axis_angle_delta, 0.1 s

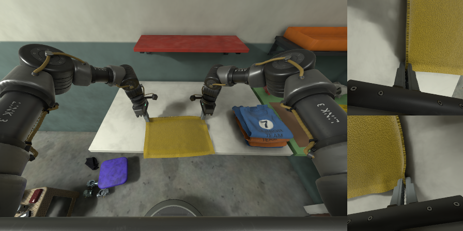R 619 -177 821, -2 6 -100, 100 6 -1, 6. L 591 151 831, -10 -20 -98, -99 1 10, 3. Base. Head 0 49. Camera 129 0 1392, 66 0 -75, 0 -100 0

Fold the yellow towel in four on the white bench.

right position: -0.2 0.0 1.7; rotation: 0.46 0.89 0.00 2.0; gripper: 0.1
left position: -0.2 0.0 1.0; rotation: 0.86 0.08 0.51 0.6; gripper: 0.0
base: 0.0 0.0 0.0
